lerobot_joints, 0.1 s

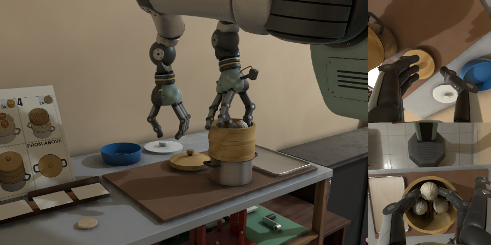R joints 109 10 -114 94 -68 37 82, 443 -9 183, -34 4 -94, -2 100 5, 34, tips 0 -27 145, 23 93 137, 0 25 147, -23 93 136. L joints 99 9 -116 60 -72 24 0, 634 91 129, -7 -5 -100, 78 61 -9, 43, tips 0 31 145, 23 -30 146, 0 -30 146, -23 -30 147. Torso joints 755. Base. Camera -270 704 432, 78 -58 -24, -59 -81 1
{"right_j1.pos": 108.9, "right_j2.pos": 9.9, "right_j3.pos": -114.5, "right_j4.pos": 93.6, "right_j5.pos": -67.6, "right_j6.pos": 37.1, "right_j7.pos": 81.6, "right_grip.pos": 27, "right_thumb_x.pos": 0.0, "right_thumb_y.pos": -27.1, "right_thumb_z.pos": 145.0, "right_index_x.pos": 23.0, "right_index_y.pos": 93.4, "right_index_z.pos": 136.7, "right_middle_x.pos": 0.0, "right_middle_y.pos": 24.7, "right_middle_z.pos": 146.6, "right_ring_x.pos": -23.0, "right_ring_y.pos": 93.2, "right_ring_z.pos": 136.3, "left_j1.pos": 98.5, "left_j2.pos": 9.1, "left_j3.pos": -116.2, "left_j4.pos": 60.1, "left_j5.pos": -72.1, "left_j6.pos": 24.4, "left_j7.pos": 0.3, "left_grip.pos": 34, "left_thumb_x.pos": 0.0, "left_thumb_y.pos": 31.0, "left_thumb_z.pos": 144.9, "left_index_x.pos": 23.0, "left_index_y.pos": -29.6, "left_index_z.pos": 146.5, "left_middle_x.pos": 0.0, "left_middle_y.pos": -29.7, "left_middle_z.pos": 146.4, "left_ring_x.pos": -23.0, "left_ring_y.pos": -29.6, "left_ring_z.pos": 146.7, "t1.pos": 755.0, "forward.pos": 0.0, "left.pos": 0.0, "turn_left.pos": 0.0}

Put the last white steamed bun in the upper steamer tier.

{"right_j1.pos": 107.2, "right_j2.pos": 9.1, "right_j3.pos": -115.3, "right_j4.pos": 92.3, "right_j5.pos": -67.0, "right_j6.pos": 36.0, "right_j7.pos": 81.0, "right_grip.pos": 15, "right_thumb_x.pos": 0.0, "right_thumb_y.pos": -23.6, "right_thumb_z.pos": 144.3, "right_index_x.pos": 23.0, "right_index_y.pos": 93.9, "right_index_z.pos": 136.2, "right_middle_x.pos": 0.0, "right_middle_y.pos": 19.3, "right_middle_z.pos": 145.8, "right_ring_x.pos": -23.0, "right_ring_y.pos": 93.6, "right_ring_z.pos": 136.3, "left_j1.pos": 98.5, "left_j2.pos": 9.0, "left_j3.pos": -116.2, "left_j4.pos": 60.1, "left_j5.pos": -72.1, "left_j6.pos": 24.5, "left_j7.pos": 0.2, "left_grip.pos": 34, "left_thumb_x.pos": 0.0, "left_thumb_y.pos": 30.9, "left_thumb_z.pos": 145.0, "left_index_x.pos": 23.0, "left_index_y.pos": -30.1, "left_index_z.pos": 146.5, "left_middle_x.pos": 0.0, "left_middle_y.pos": -29.3, "left_middle_z.pos": 146.1, "left_ring_x.pos": -23.0, "left_ring_y.pos": -29.8, "left_ring_z.pos": 146.8, "t1.pos": 754.9, "forward.pos": 0.1, "left.pos": 0.0, "turn_left.pos": 0.0}
